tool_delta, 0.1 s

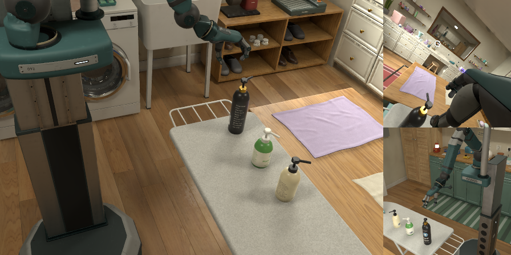R 177 631 1126, 27 95 12, 95 -29 12, 59, tips 16 10 124, 18 93 128, 4 75 122. Camera 1834, 4 64 77, 100 -6 0

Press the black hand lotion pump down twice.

R500500500500500500537t499479499i503513496m500529503
